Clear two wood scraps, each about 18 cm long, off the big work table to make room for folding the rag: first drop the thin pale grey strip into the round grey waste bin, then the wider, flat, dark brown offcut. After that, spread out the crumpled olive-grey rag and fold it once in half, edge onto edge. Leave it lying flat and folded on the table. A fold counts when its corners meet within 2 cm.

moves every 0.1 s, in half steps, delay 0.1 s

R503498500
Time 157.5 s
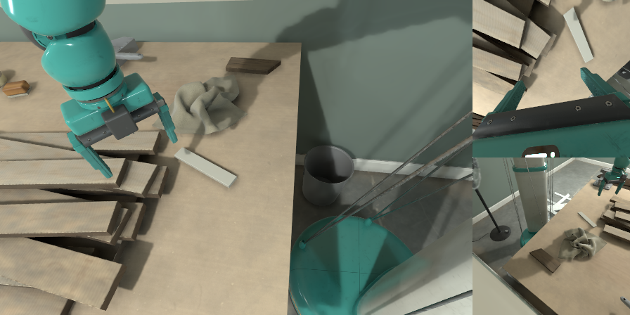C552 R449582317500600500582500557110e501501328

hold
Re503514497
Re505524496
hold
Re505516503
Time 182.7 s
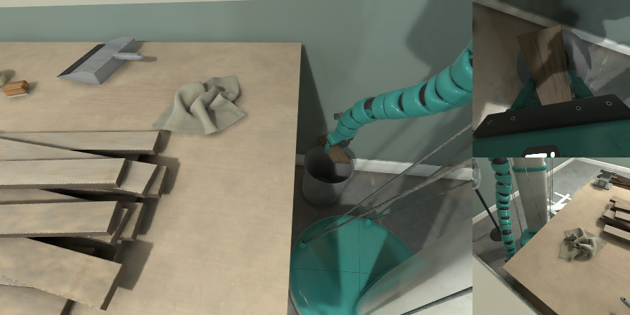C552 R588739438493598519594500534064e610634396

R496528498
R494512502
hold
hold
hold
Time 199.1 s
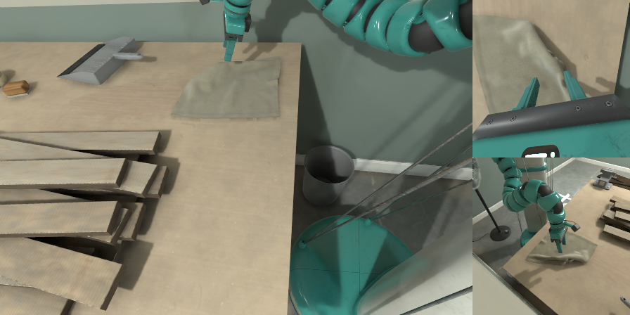C552 R480602431470594516494482598050e549563417

R492502499497492500515
R486508502493484498500
R477512504492476497500
R473514505490470495500
R471516507490468495500
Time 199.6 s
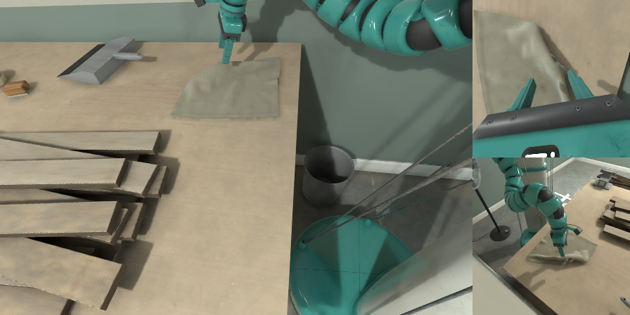C552 R476605432471596505478489597065e544562417

R471516507490468495500e451480490
R474516504490468495500e449472484
R477518501490470495500e450476488
R483522502493478495500e457486493
R486524502497486497500
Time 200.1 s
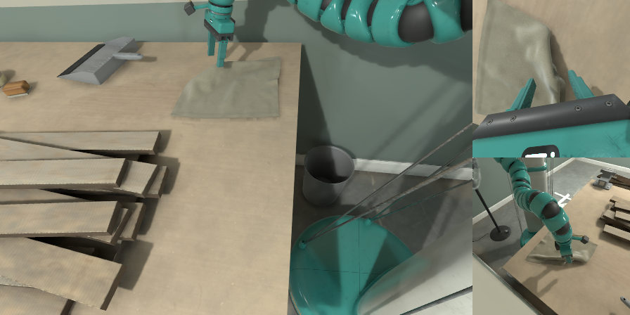C552 R469610433477597488452500588065e531557415

R491530502
R494536500
R497538500
R497534500500500500487
R500520497
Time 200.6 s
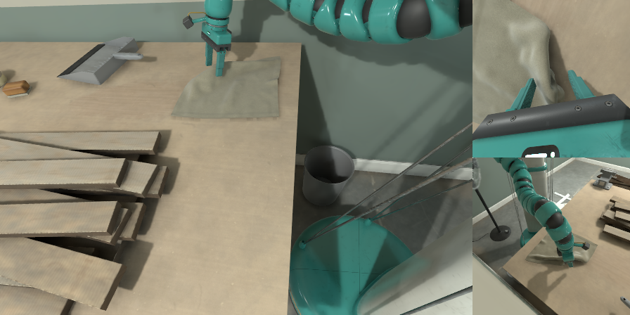C552 R467620434478597487450501587065e528561414

R502506493501500502474
R505498493
R505500490500500500480
R505500490
R505500490500500500490
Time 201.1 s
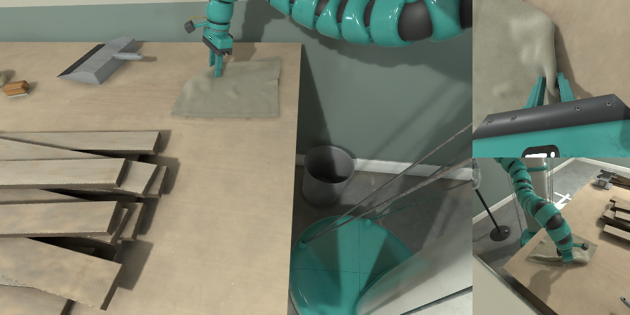C552 R468620432478597487450500587026e530563414

R503498492500500500490
R503498492500500500492
R503498492500500500492
R503498492500500500495
R502498493500500500495
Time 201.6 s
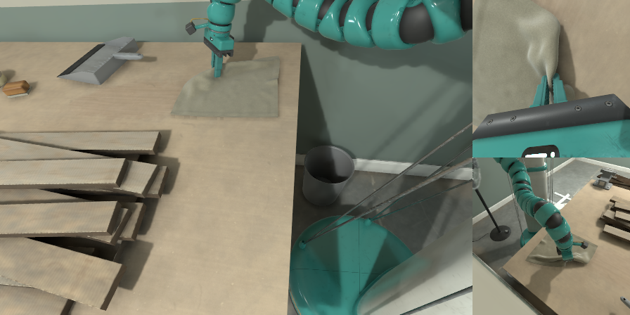C552 R469620431478597487450500587007e532564414

R502498496
hold
hold
R502478499
R503456497e498466494
R502440496e492450488
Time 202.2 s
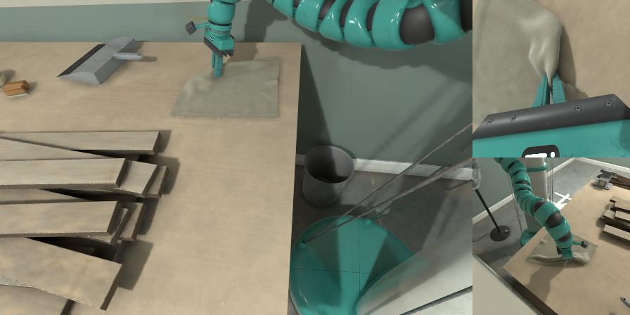C552 R469618430478597487450500587007e532561413

R502432493e492450491
R502430493e493456498
R503434495e494460500
R505442496
R503450497
